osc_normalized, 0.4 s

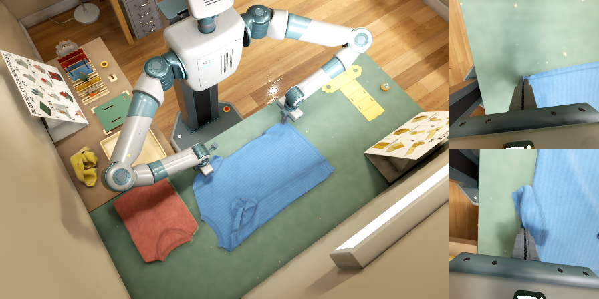R 386 -258 17, 0 1 -100, 100 3 0, 2. L 387 242 16, -1 0 -100, 100 8 0, 2. Base. Camera 794 -418 1452, -29 20 -94, 55 83 1

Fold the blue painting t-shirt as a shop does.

[0.009, -0.002, 0.025, -0.003, 0.028, 0.002, 0.96, 0.011, 0.002, 0.015, -0.004, 0.018, 0.003, 0.98, 0.000, 0.000, 0.000]
